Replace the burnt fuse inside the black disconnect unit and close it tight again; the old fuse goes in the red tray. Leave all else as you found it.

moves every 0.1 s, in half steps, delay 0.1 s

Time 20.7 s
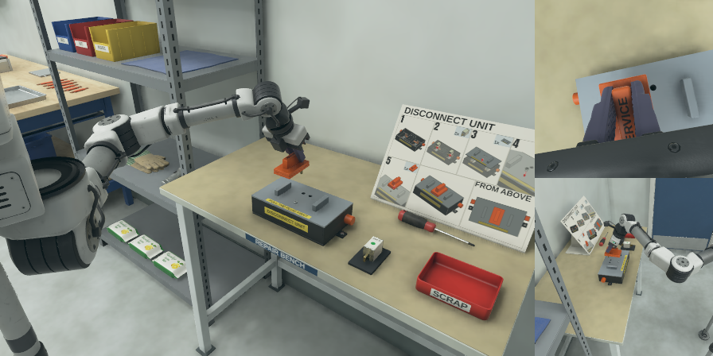C528 R516619498535585540576500435017e410586463

R405508553512500492500
R407522553512500492500
R412538552512500492500e409542470
R416550548510500490500
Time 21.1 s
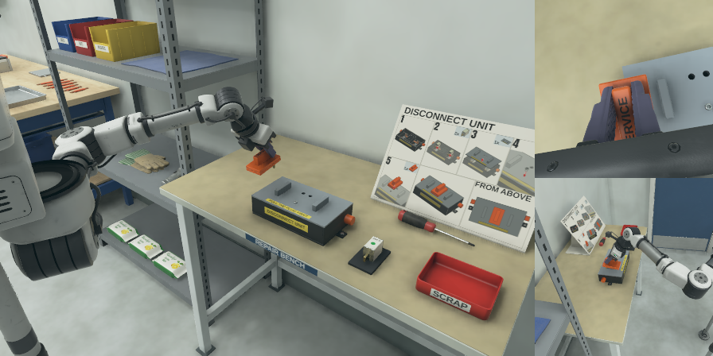C528 R496622509540579547576500435017e389591460

R419558545509500492500
R423564544509500492500
R429568541510500493500
R438570536509498495500
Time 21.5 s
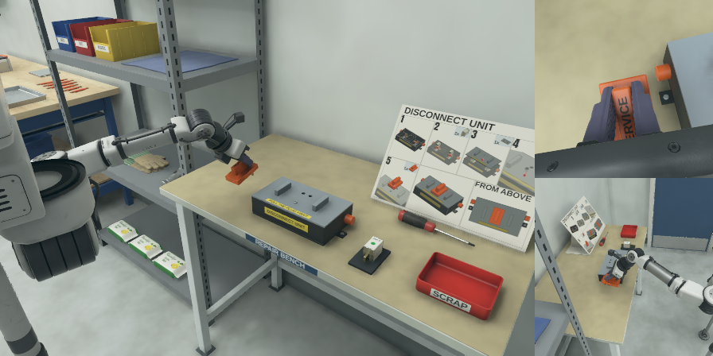C528 R480635518546572552575500434017e373602452

R455570525504498496500
R477566513
R493554504
R499540499
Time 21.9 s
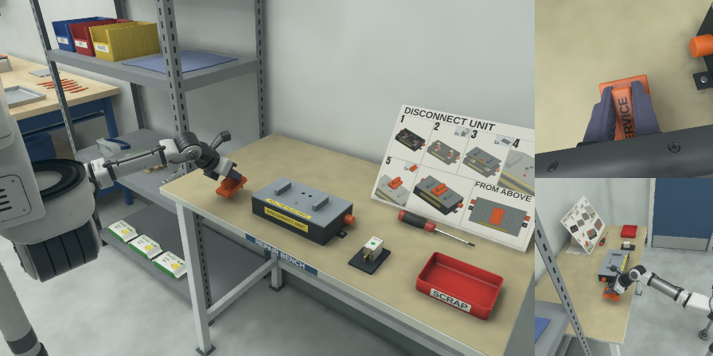C528 R473650523547570554576500435017e367615445

R500522500
R500510500500500500500
hold
hold
R500510500500500500539
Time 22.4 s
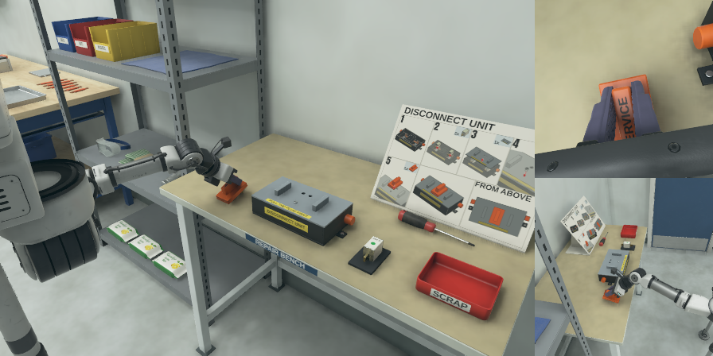C528 R473652523547569555576500435017e367616445

hold
hold
R500510500497500500500
hold
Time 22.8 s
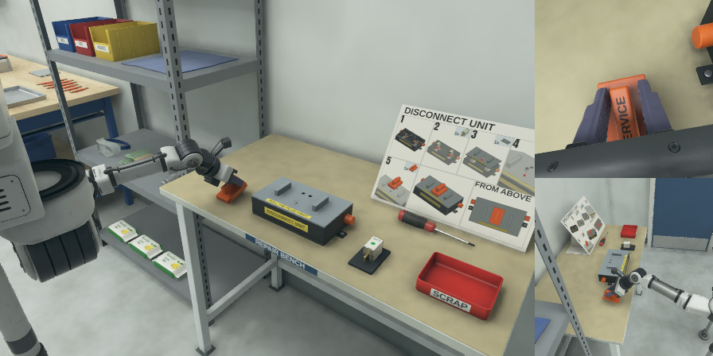C528 R473652522548569555575500434037e367616445

hold
hold
hold
R500494497
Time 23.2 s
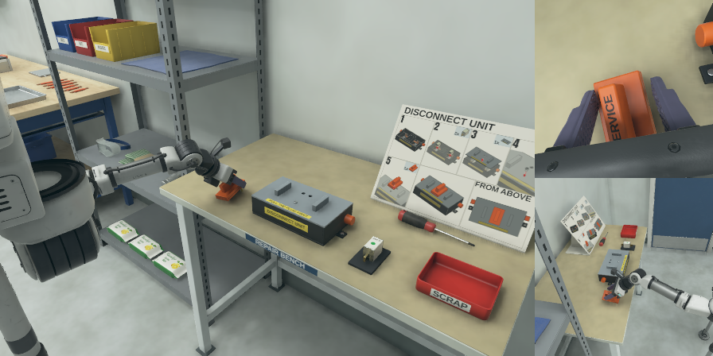C528 R472653523547569555576500435056e367616445

R496478493
R493454487
R494434481499498499500
R510430472494490500500e502454514
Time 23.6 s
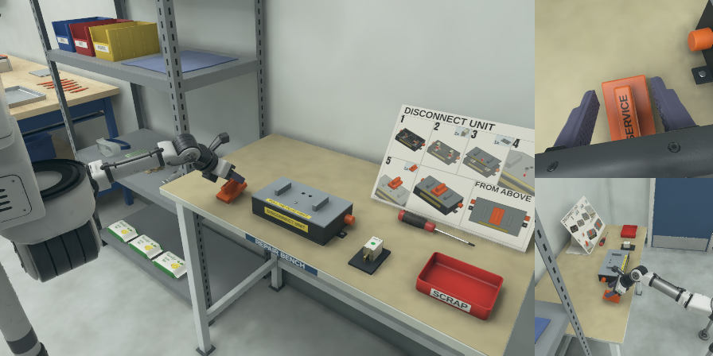C528 R471646521547569554576500435056e366614444

R537442460484478501500
R565456453477466499500
R580472451473458498500
R585482448473456498500
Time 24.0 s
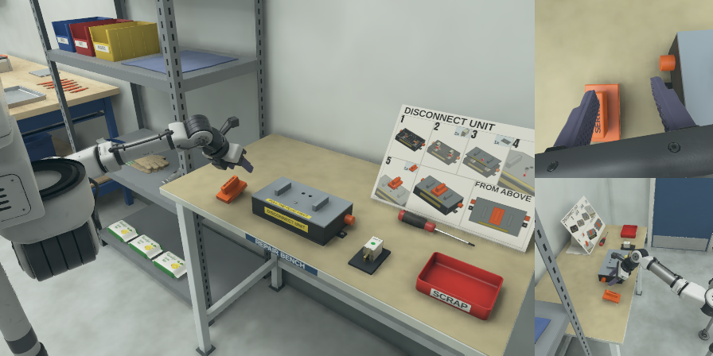C528 R480635512537576554587492451056e371605450

R587484447473456498500
R590486447472456496500
R590488447470456497500
R588490445470456497500
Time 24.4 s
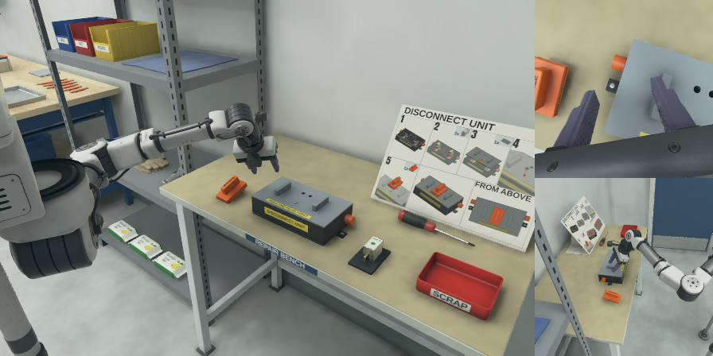C528 R501631500520587545598483488056e401600462

R590492444472456499500
R590496444473456498500e620486503
R590498444472456496500e618488494
R590500444470454497500e615490486
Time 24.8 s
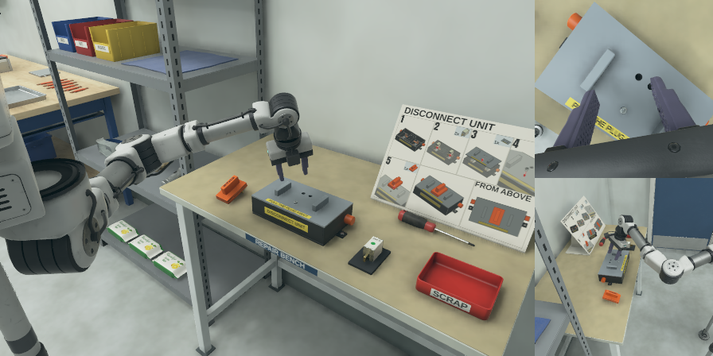C528 R517631490510594534597483519056e421598463

R591504443470456497500e610482480
R593504441472456496500e604478474
R591504443472456496500e599480468
R587506447473458498500
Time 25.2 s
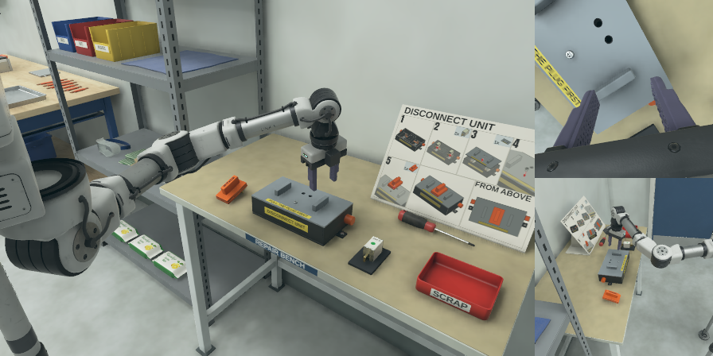C528 R539631476503599513582490557056e450593457

R580506453476462498500
R565504461482470498500
R546502471487478498500
R528502483493488498500
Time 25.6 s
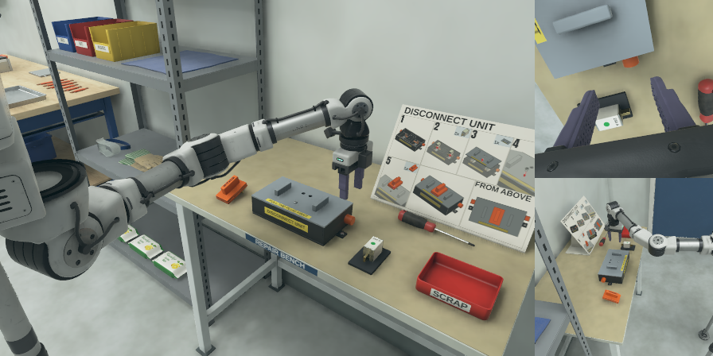C528 R552632467502600499566499575056e465593449

R512500492496496498500
R503500500
hold
hold
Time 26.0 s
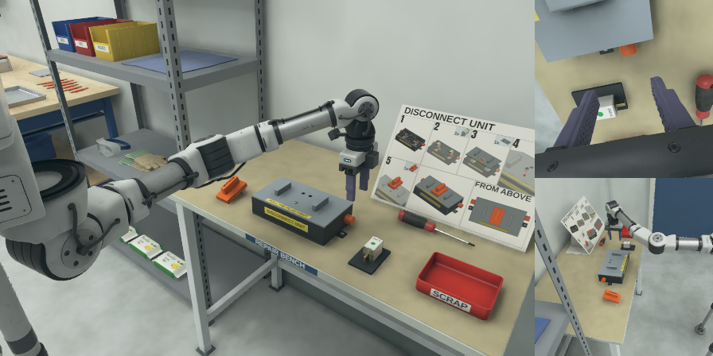C528 R554633467502600497565500576056e467593448

B504499500
B515495500
B529490500
B543486500
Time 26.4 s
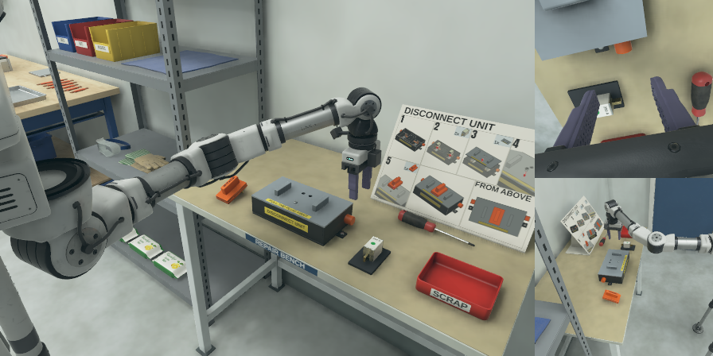C528 R557632468503600498565500576056e469593449

B552483500
B555482500
B553483500
R499500499 B546485500
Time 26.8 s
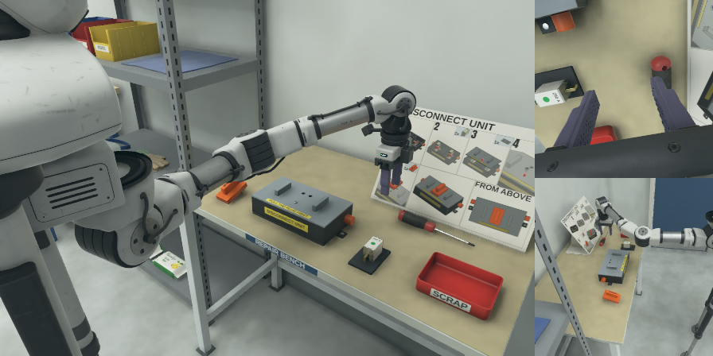C528 R583633474502600497565500576056e495593456

B535488500
B520493500
hold
hold
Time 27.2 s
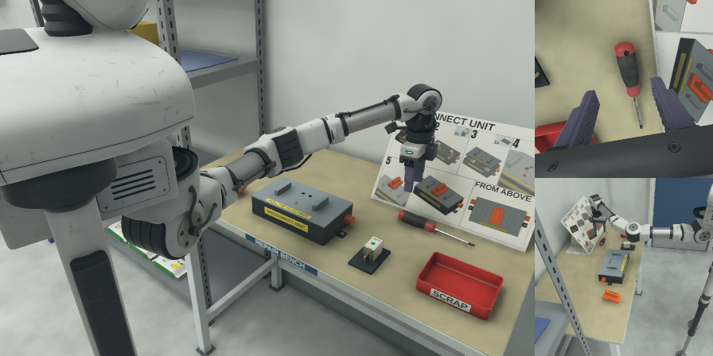C528 R594633477502600497565501576056e505593459

hold
hold
hold
hold
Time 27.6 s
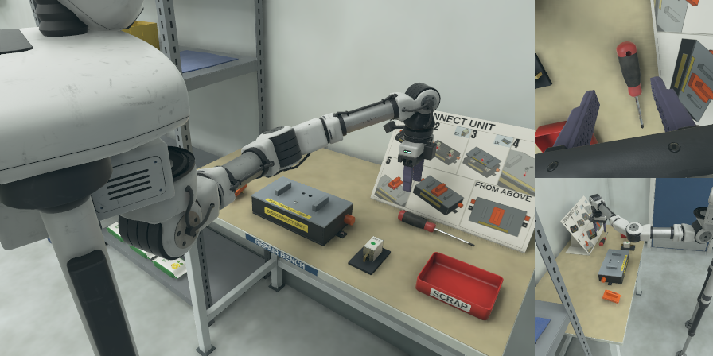C528 R592633477502600498565500576056e505593459

hold
R501510499496500496500
R503520500492500491500
R504532502486500485500
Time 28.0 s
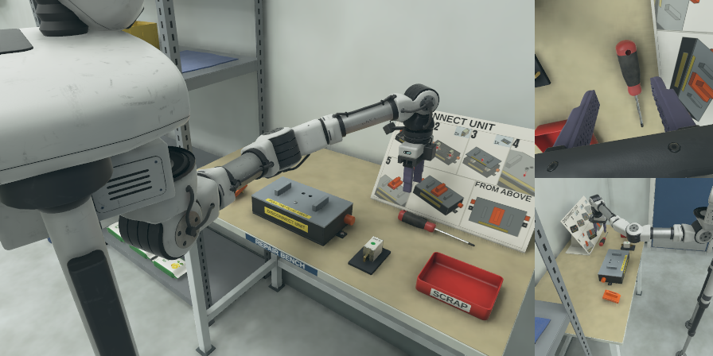C528 R593635477505600495565500576056e504595460

R507540502484502480500
R508548500480502475500
R507552502478500474500
R507552502477500472500
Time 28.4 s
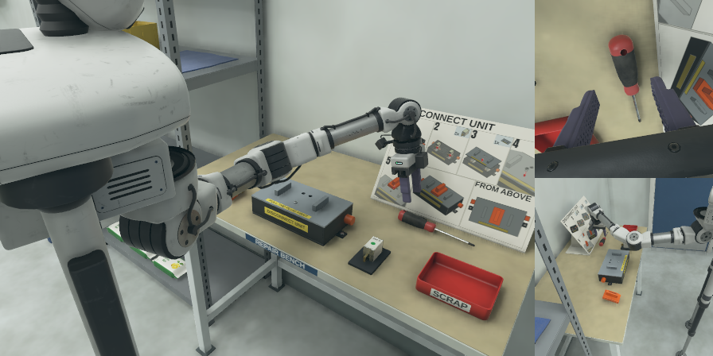C528 R594644477522596481566500576056e497606462

R507554502478502474500
R506558500481502479500e475552496
R504562502486500485500e483544494
R501552501492500491500e489532494
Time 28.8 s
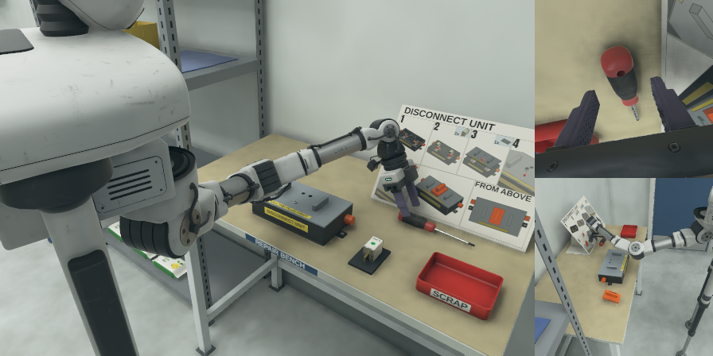C528 R596657477535588468566501575056e492618461

R501538501
R500520500
hold
hold
